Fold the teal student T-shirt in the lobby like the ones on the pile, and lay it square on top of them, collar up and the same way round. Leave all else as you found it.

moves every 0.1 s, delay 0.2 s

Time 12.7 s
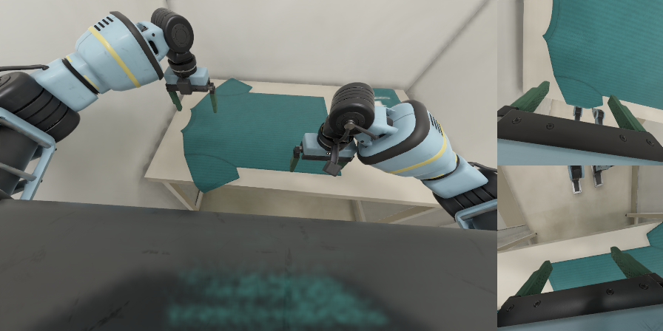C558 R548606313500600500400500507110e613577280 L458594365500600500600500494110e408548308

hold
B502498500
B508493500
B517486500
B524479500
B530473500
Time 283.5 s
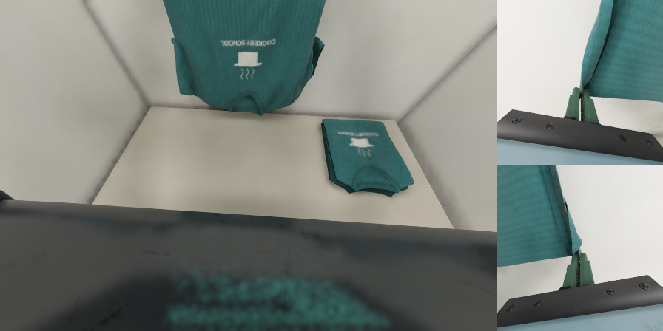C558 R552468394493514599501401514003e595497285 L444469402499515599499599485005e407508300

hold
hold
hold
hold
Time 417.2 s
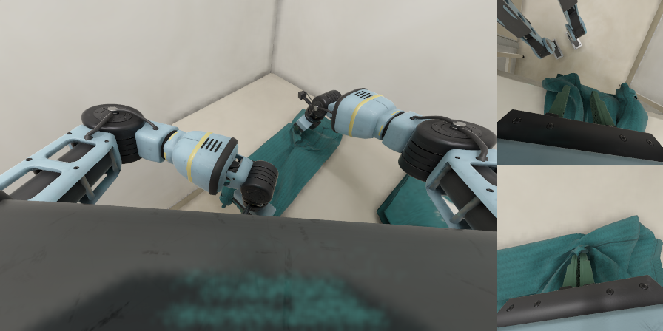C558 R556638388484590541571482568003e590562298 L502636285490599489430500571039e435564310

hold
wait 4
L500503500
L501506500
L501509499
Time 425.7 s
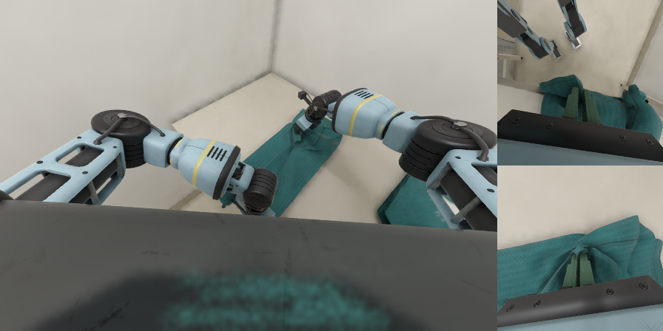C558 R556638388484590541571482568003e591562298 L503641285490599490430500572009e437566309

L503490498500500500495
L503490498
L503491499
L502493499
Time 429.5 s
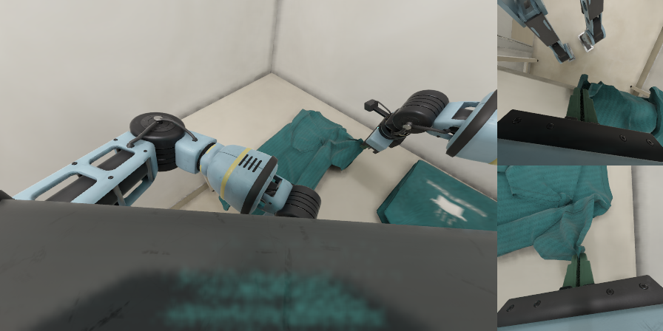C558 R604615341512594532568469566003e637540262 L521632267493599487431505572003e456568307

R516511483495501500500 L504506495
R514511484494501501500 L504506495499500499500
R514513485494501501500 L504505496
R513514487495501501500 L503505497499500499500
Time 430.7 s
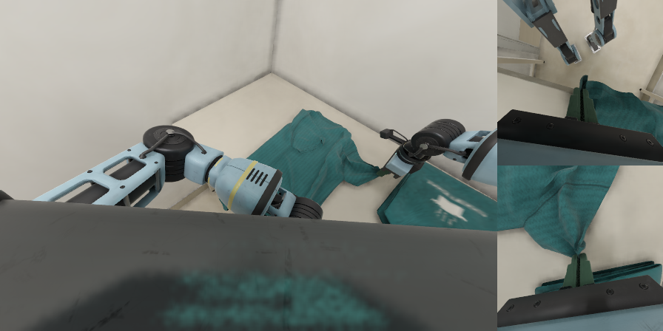C558 R621632324509599509571487569003e641544254 L526639262497598483431510571003e459574304

L500501500
hold
hold
hold
hold
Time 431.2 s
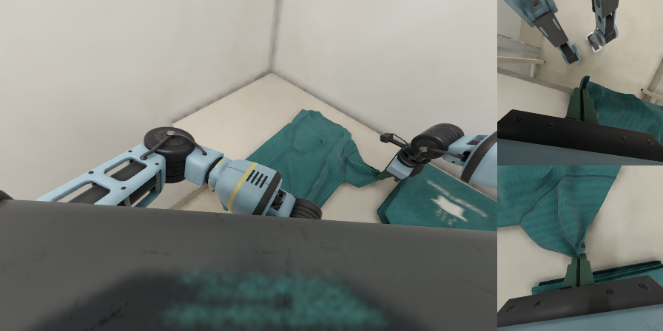C558 R622634323508599508571489569003e641545254 L526640262497598483431511571003e459574304

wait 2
R502499498499500499500 L501500498
R504497497 L502500497
R506496495498500499500 L503500496
R507495494498500498500 L504499495
R508495494498501498500 L505499494
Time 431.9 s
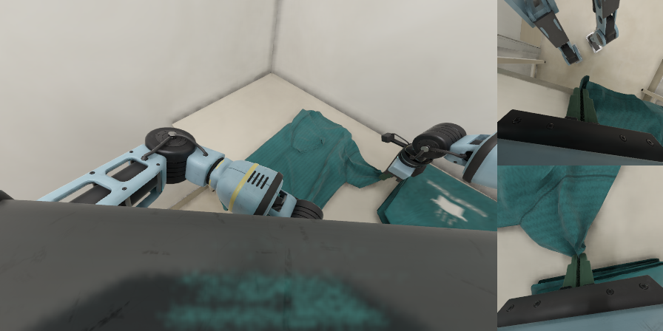C558 R624633322509599506571489569003e641544253 L527640261497598483431511571003e460574304

R507496494498501498500 L505499494
R507496494498500498500 L504499496
R505497496 L502500497
R503498498 L501500498
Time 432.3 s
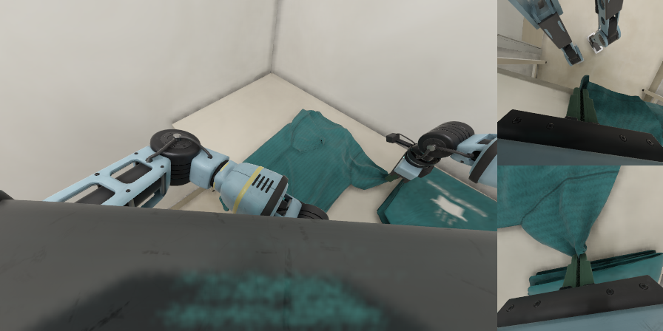C558 R627631319513599504571489569003e642543251 L529639259497598483431510571003e462574303

hold
hold
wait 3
R497496502501500499500 L500498500
R494492505502500499500 L499496501
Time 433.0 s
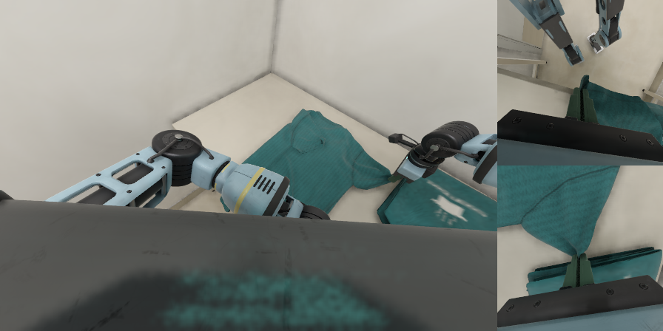C558 R628631318513599503571489569003e642543250 L529639258497598483431511571003e463575302

R493490507503500499500 L498495502501500501500
R493490507503500498500 L498495503
R492488508503500498500 L498494503
R491487509503499499500 L497494503500500501500
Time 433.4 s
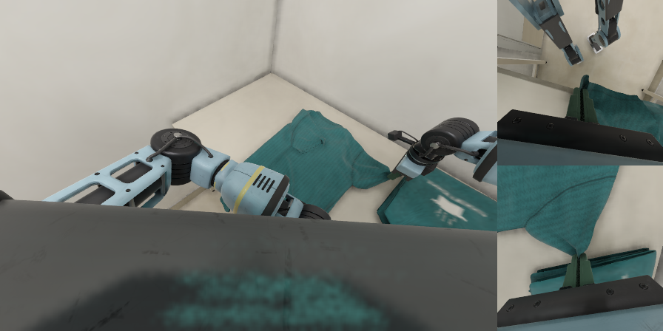C558 R625627321515599507571485569003e642542251 L529638259496599484431509572003e463573303

R490487510504499498500 L497493504501500501500
R490488511504500498500 L497493504501500501500
R489487511505500498500 L497494504501500501500
R488486512505500498500 L496495505501500501500
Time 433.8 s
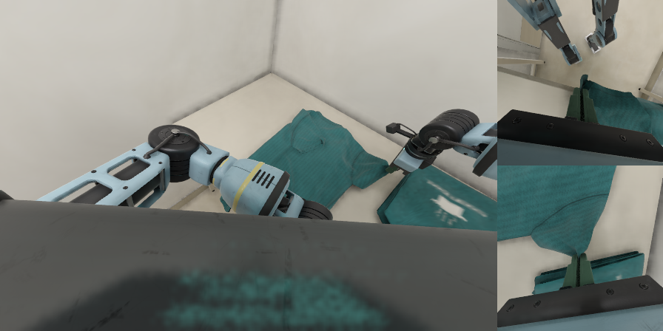C558 R621622325517598512570479568003e641541253 L527635260495599485431508572003e462571304

R487486514505499498500e496493509 L496495505501500501500
R486486515505499498500e495492511 L496495505501500502500
R486486515504499499500 L495495506502500502500
R485486515504499500500 L494496507502500502500
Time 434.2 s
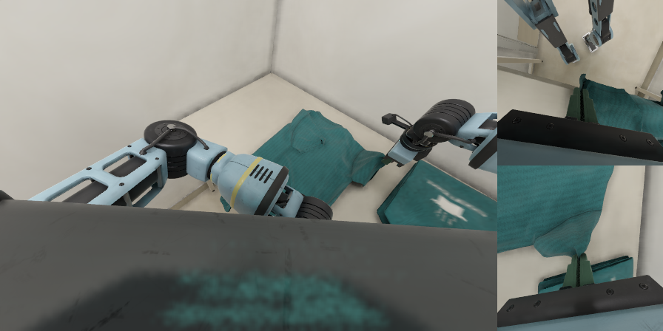C558 R616616331520596520569472567003e640539256 L526633262494599486431506572003e461569305

R484485516505499500500 L494495508502500502500
R482485517505499500500 L493495508
R482487518505499500500 L492496508502500501500
R482489519505499500500 L492498509502500502500
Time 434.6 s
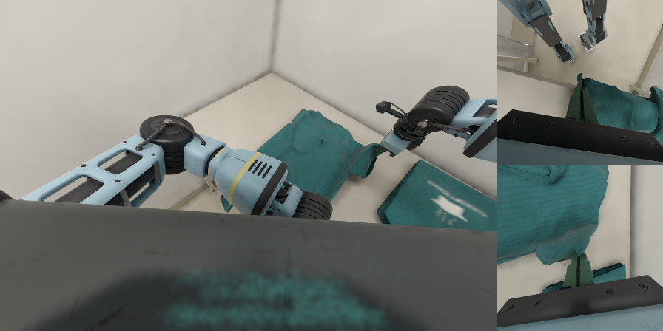C558 R609609337520594526567467566003e637537261 L523630265491599489430502572003e459567307

R482492519504499500500 L492498509502500502500
R482496518504499500500 L492498508502500502500
R482502518503498501500 L492500508502500502500
R482506518502499503500 L492501508502500502500
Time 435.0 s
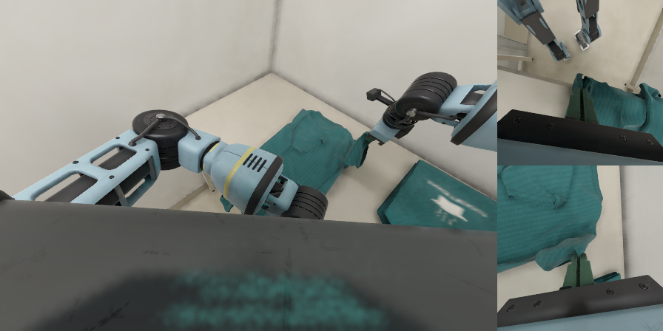C558 R601605346520592533567463565003e633536268 L520629269489599492430498572003e457565308

R482509518501499503500e487500517 L492501508502500502500
R483512518501499502500 L492502508502500502500
R483513518502499502500 L492503508502500503500
R483516517502499503500 L492504508502500503500
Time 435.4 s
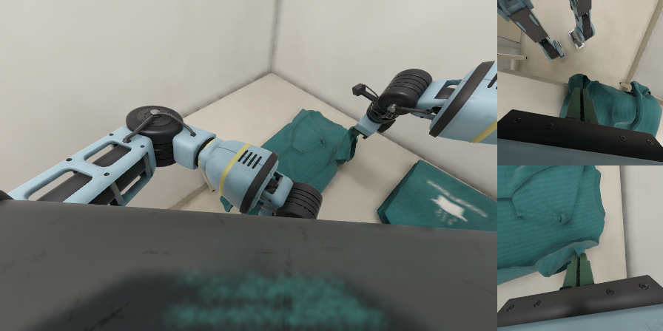C558 R593608354516592536567463565003e627537276 L516629273486599495431494572003e455564309

R484515517502499503500 L493504508503500502500
R485515517501499502500 L493504508503500502500
R486514516501499502500 L493504507502500502500
R487514514501499503500 L494504506502500502500
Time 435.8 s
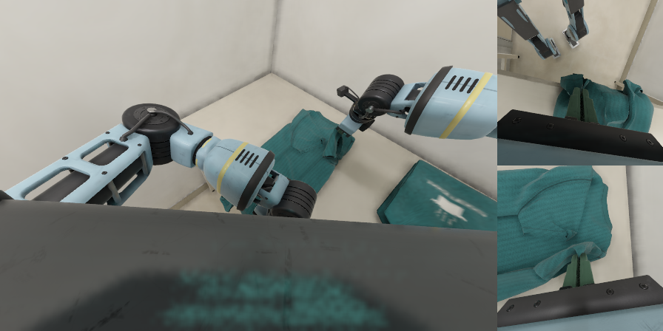C558 R585615361512592538567464565003e621541282 L513631276482598498431489571003e453563309

R488514512500499503500 L495504505
R489514511499499503500 L496505505501500501500
R489514511499499503500 L496505505502500501500
R490514511500500503500 L496505504502500502500
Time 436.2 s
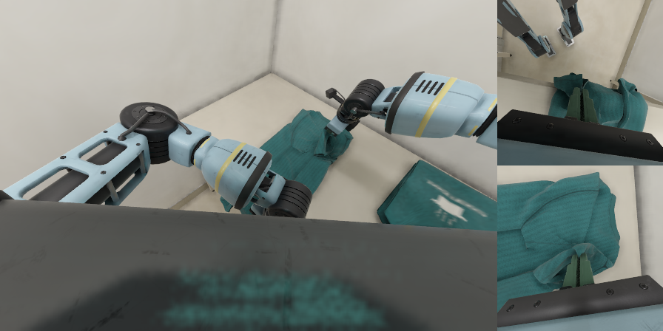C558 R580621367508592538568467566003e615545287 L510633279480598501431485571003e452563309

R491514510500500503500 L496506503
R492513509499499503500 L496506503501500501500
R493512508499499503500 L496505503501500501500
R494512507500500502500 L497505503501500501500
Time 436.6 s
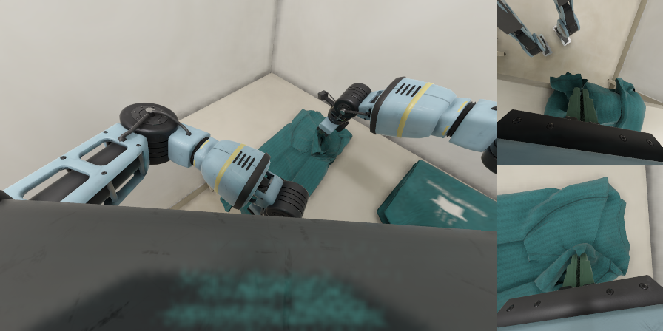C558 R575627372504593537569471567003e610550290 L508636281478597503432482571003e452564309

R495512506500500502500 L498505502501500501500
R495510505499500502500 L498504502501500501500e502498501
R497505503 L499502501
R499502501
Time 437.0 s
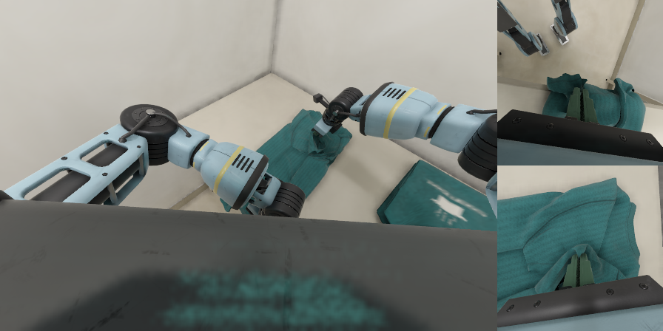C558 R573632375500593536569474567003e606554292 L507638282476597504432480570003e452564309

hold
hold
hold
hold
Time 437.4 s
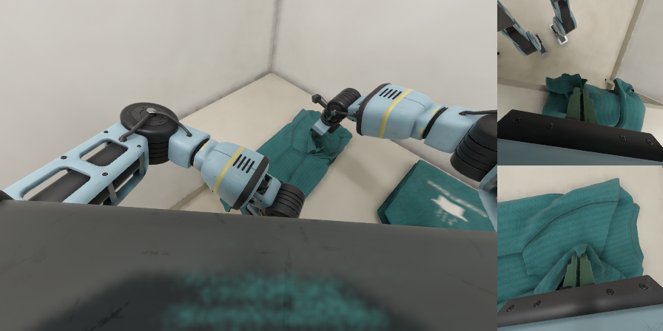C558 R572633376500594535569475567003e606554292 L507638282476597505432480570003e452563309

R498503502499500501500 L499502501
R495505505498500502500 L497504502500500499500
R493507508498500502500 L496506503499500499500
R493507509497500501500 L496506504498500499500
R494507508497500501500 L496506504
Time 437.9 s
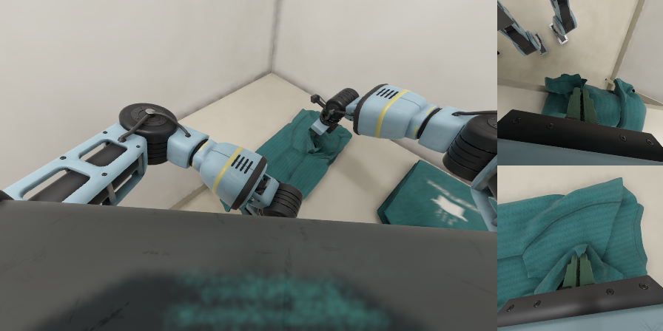C558 R570635378497594533570478568003e602556294 L506639282477597504432481571003e451564309

R495505506498500502500 L497505502499500499500
R497503503 L498503501
hold
hold
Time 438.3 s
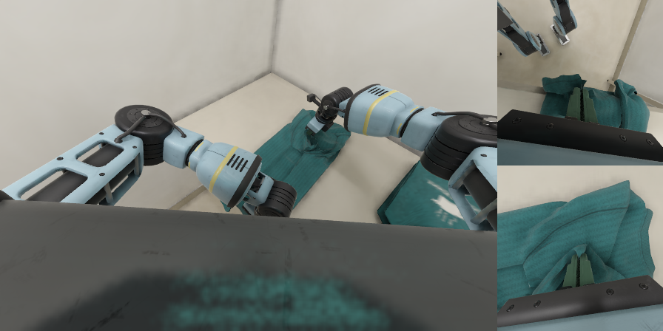C558 R568637380496595530570482569003e597558296 L505641284478598502432483571003e448565309

hold
R500500501500500500525 L500501500500500500524
hold
R500500500
hold
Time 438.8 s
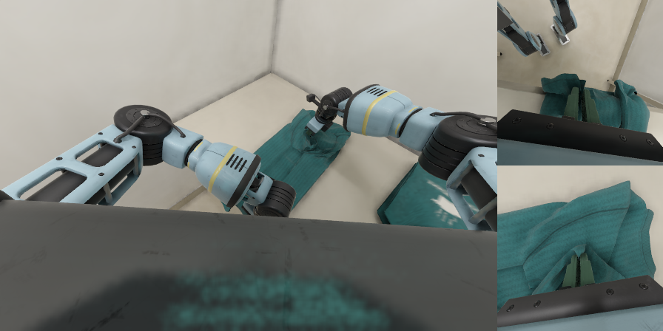C558 R568637380496595530570482569018e597558296 L505641284478598502432483571023e448565309

hold
hold
L500500500500500500503
R500496500 L500495500500498499500
R500490500500500500504 L500488500499496499505
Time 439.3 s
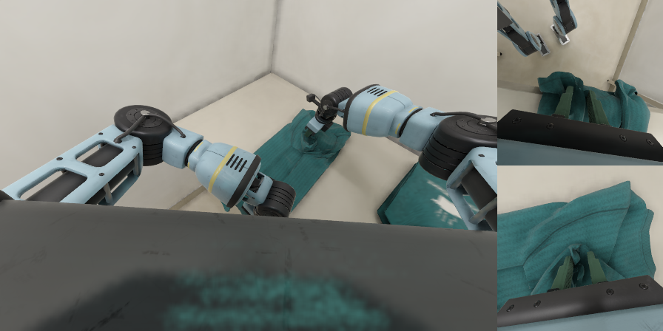C558 R568637380496595530570482569028e597558296 L505641284478598502432483571028e448565309

R500485500 L500482501499495499500
R500483499 L501480501498494498500
R501482498 L500479501499492498500
R502482497499500500500 L499479501500489497503
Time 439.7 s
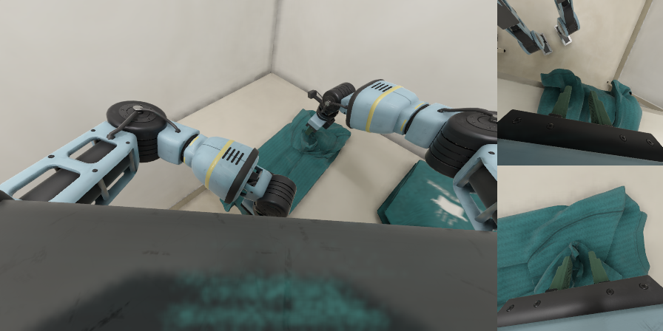C558 R568631380496595530570482569032e599555296 L505634284480598499426486566033e445562311

R503481495e508485498 L500479502500487496500
R504482491498501500504 L500480504500487496500
R506482488498501500500 L500482505500487497500
R506484485498500500500 L500484506500487497500
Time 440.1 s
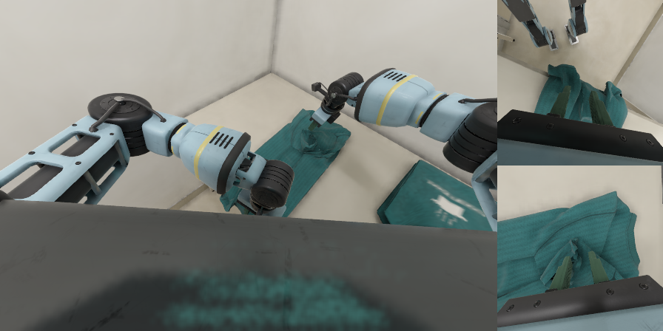C558 R570623378496596529571483568035e603549295 L505625285486599496415490551036e440558312

R508486484498500500497 L500485507500488497500
R508488484498500500500 L499488507500489497503
R507491484 L499492506500491497500
R506492486499500500500 L500494506500493498500
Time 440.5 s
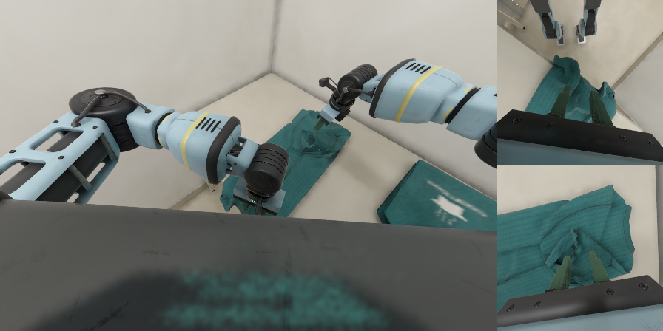C558 R573617371496596526571484569033e610545291 L504619288492599494406494534036e435556312

R504495491 L500496504500495499500
R502499496
hold
hold
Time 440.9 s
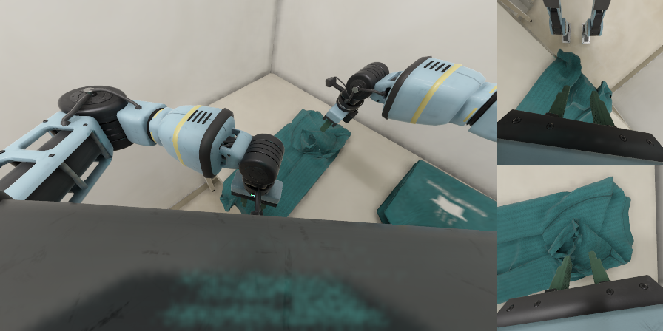C558 R575615367496597525571485569033e614543288 L504617290495600493404496527039e433556312

hold
hold
R503504496499500500503
R506509492498500501495
R508513490498500501500
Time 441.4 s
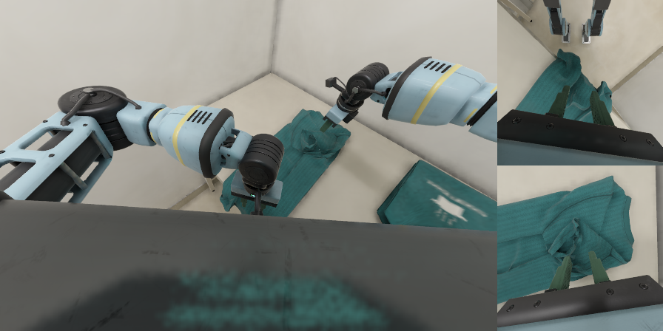C558 R575616366496597525571485569036e615543288 L504617289494600493404496527039e433556312

R507515490498500501495
R505518491497500501500
R504519492497500501496
R502520494497500501500
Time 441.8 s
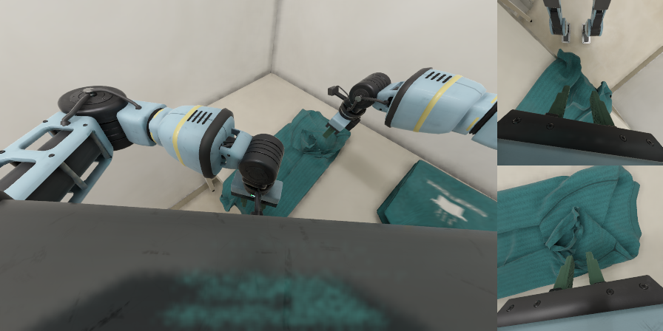C558 R578622362495598521571489569023e617546286 L504617290494600493404496527039e433556312

R500520495
R498519497499500500500
R496517500
R495515502
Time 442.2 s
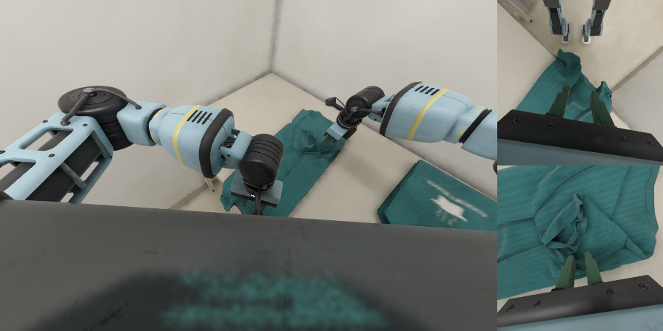C558 R578631359494598518571492570019e616551286 L504617289494600493404496527039e433556312

R494512503500500500503
R494507504
R494503505500500500496
R492501507
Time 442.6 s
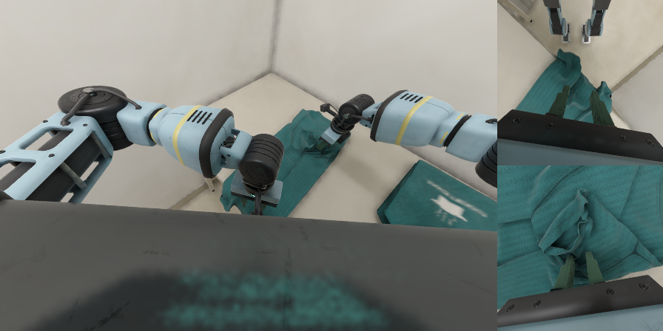C558 R576636361494598518571492570022e613554288 L504617289494600493404496527039e433556312

R490501507
R488502507
R488502508
R487502509500500501500
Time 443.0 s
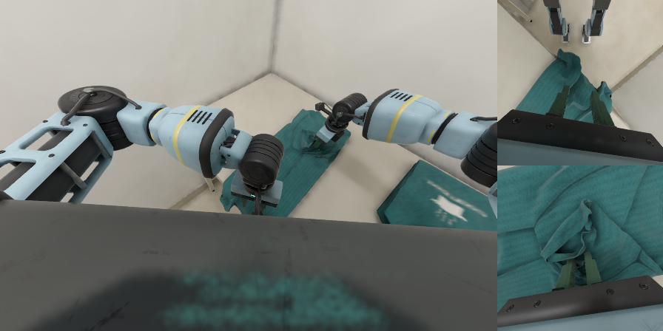C558 R572637364494598518571492570018e609555290 L504617290494600494404496527039e433556312

R487502509501500501500
R486502508502500501500
R486501509502500501500
R486501509502500502500
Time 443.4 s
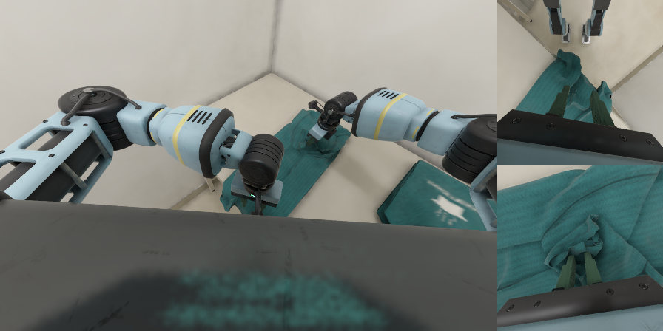C558 R566638367492598519571492570018e604557293 L504617289494600493404496527039e433556312

R486501507502500502500
R487501506
R489501506501500501500
R490502505501500502500
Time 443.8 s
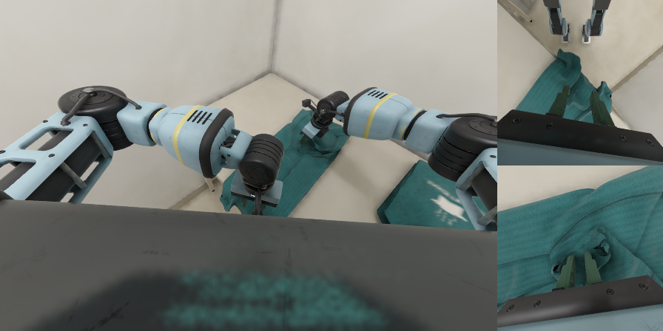C558 R560638371490597521571492569018e599558295 L504617289494600493404496527039e433556312

R493501504501500501500
R494495503e497494503
R495488503501500500500e499490503
R496484502
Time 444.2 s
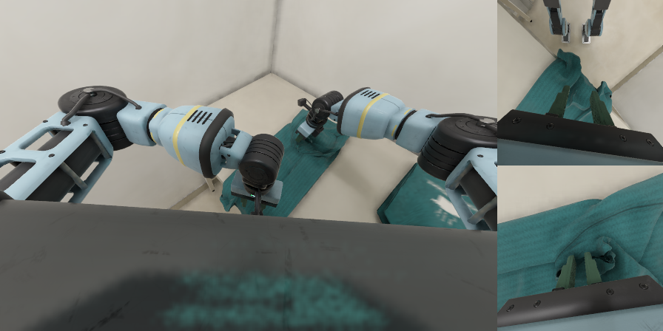C558 R556638373489597522572492569018e596558297 L504617289494600493404496527039e433556312

R497481502500500500504
R500481501501500499500
R503478500502500498505
R506478498
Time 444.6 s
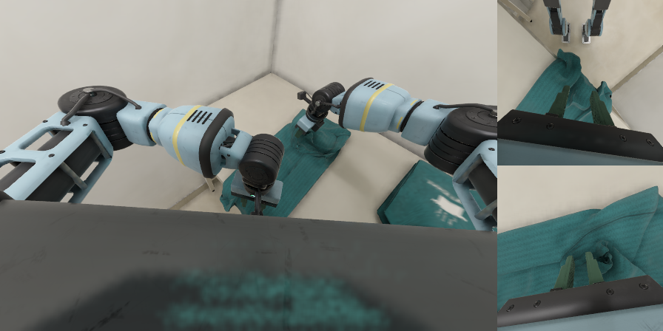C558 R555630373489597524571491569022e598553297 L504617289494600493404496527039e433556312

R509479497501500499504
R512481496502500498500
R513483496
R512485496501500499500
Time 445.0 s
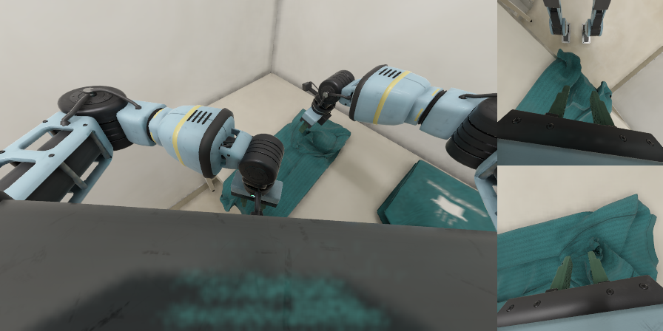C558 R559620372492596526571487569031e603547295 L504617289494600493404496527039e433556312

R511488496501500499500
R507494497
R502499499500500500505
hold
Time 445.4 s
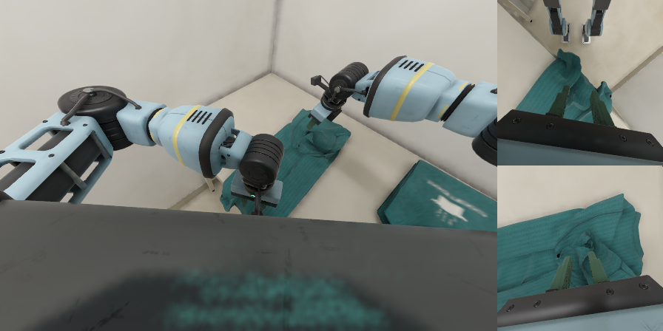C558 R563615371493596528571485569031e608544293 L504617289494600493404496527039e433556312

R500500500
R500500500500500500497
hold
hold
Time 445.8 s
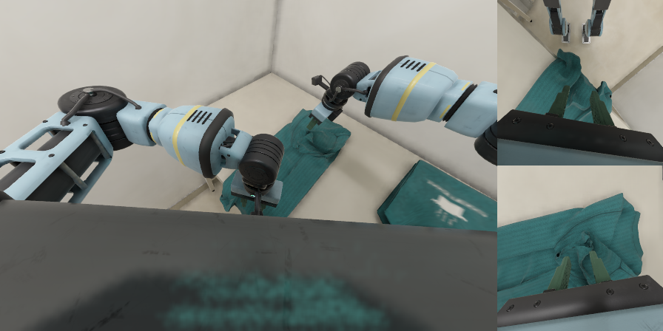C558 R563616371493596527571485569036e608544292 L504617289494600493404496527039e433556312

R500500500
hold
B501501500
B502503495
B506507487
B510512477
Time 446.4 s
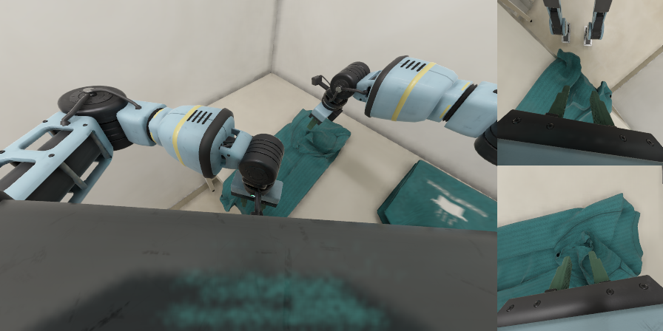C558 R563616371493596527571485569033e607544292 L504617289494600494404496527039e433556313

B514517469
B518521461
B522525453
B525528447
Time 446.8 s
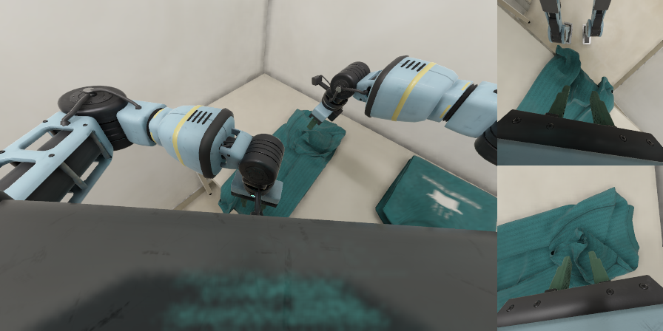C558 R563615371493596528571485569033e607544292 L504617289494600494404496527039e433556315

B527530442
B529532438
B531534435
B531534434
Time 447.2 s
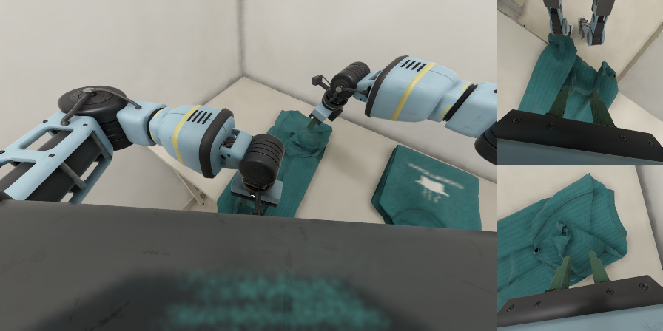C558 R563615371493596528571485569033e608544292 L504617289494600493404496527039e434556316

B531534435
B530533436
B529532438
B527530443
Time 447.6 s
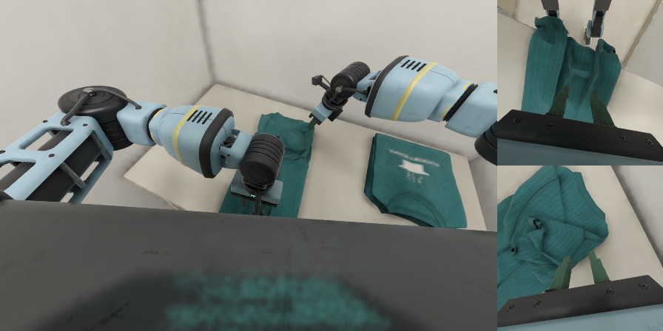C558 R563615371493596528571485569033e608544291 L504617289494600493404496527039e434556315

B524527448
B521524454
B517520462
B513516470
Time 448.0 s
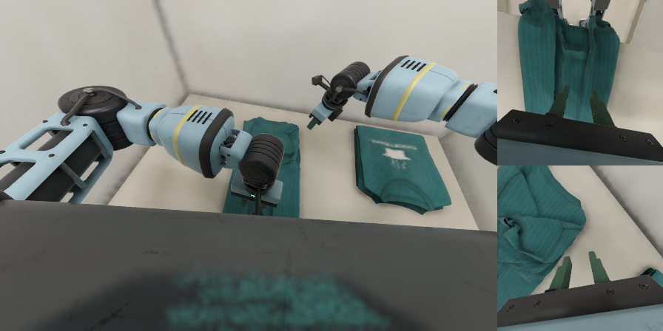C558 R564616370493596527571485569033e608544292 L505617289494600493404496527039e434556314

B509511479
B506506488
hold
hold
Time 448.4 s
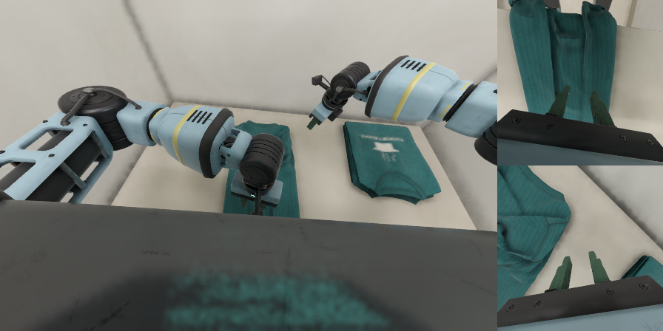C558 R564616370493596527571485569033e608544292 L505617289495600493404497527039e433556312

hold
hold
hold
hold
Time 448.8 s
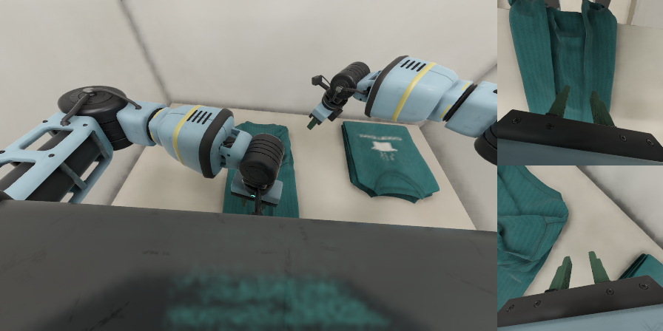C558 R563616371493596527571485569033e607544293 L504617289494600493404496527039e433556312

hold
hold
R499501500500500500504 L499500504500497499500
R498502501500499501503 L497500509499494499504
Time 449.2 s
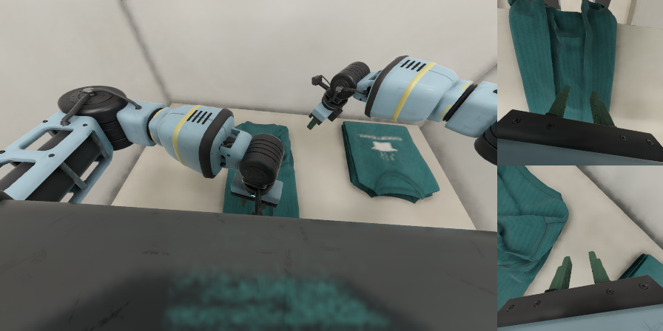C558 R563616371493596527571485569033e608544292 L504617289494600493404496527039e433556312

R497502502 L497500512499492499500
R496502502500499501500 L497500513499491498500
R496502502501498502500 L497500513499490498500
R496502502501498502503 L497500514499490498500
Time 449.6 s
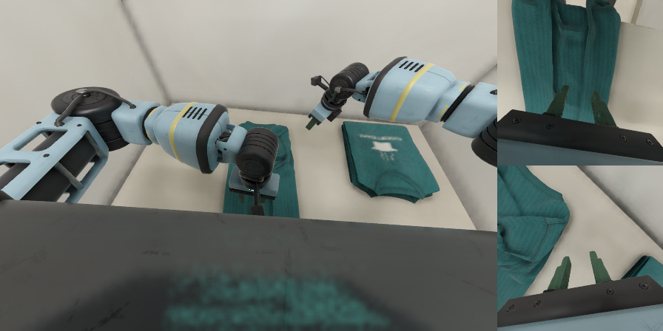C558 R562616371492596527570486570036e607545293 L503617294497600492401499516043e429556312

R496502502 L496500515499489498500
R496502502500499501503 L496500516499488498504
R495503503500498502500 L496500517499488497500
R496503503500498502500 L496500518499488497500
